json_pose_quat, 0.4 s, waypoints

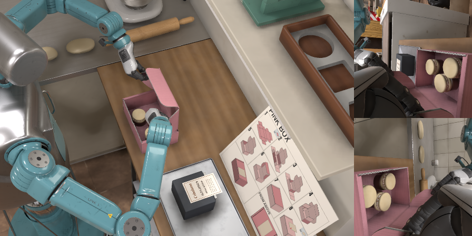R 485 -106 1079, 62 16 -77, -28 96 -2, 0, tips 15 38 124, 20 49 125, 5 50 125. L 487 110 1078, 62 -16 -77, 29 96 3, 0, tips 15 -39 123, 21 -50 125, 5 -52 125. Base. Camera 133 -862 2353, 26 50 -83, 92 -38 6
{"right": {"position": [0.485, -0.106, 1.079], "rotation": [0.337, -0.136, 0.931, 0.038], "gripper": 0.000, "thumb": [0.015, 0.038, 0.124], "index": [0.020, 0.049, 0.125], "middle": [0.005, 0.050, 0.125]}, "left": {"position": [0.487, 0.110, 1.078], "rotation": [0.336, 0.141, 0.931, -0.037], "gripper": 0.000, "thumb": [0.015, -0.039, 0.123], "index": [0.021, -0.050, 0.125], "middle": [0.005, -0.052, 0.125]}, "base": [0.000, 0.000, 0.000]}

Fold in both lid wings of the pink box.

{"right": {"position": [0.482, -0.092, 1.079], "rotation": [0.341, -0.023, 0.939, 0.035], "thumb": [0.022, 0.069, 0.109], "index": [0.020, 0.033, 0.117], "middle": [0.005, 0.037, 0.118]}, "left": {"position": [0.483, 0.096, 1.078], "rotation": [0.338, 0.030, 0.940, -0.039], "gripper": 0.001, "thumb": [0.019, -0.067, 0.109], "index": [0.019, -0.033, 0.116], "middle": [0.005, -0.041, 0.119]}}
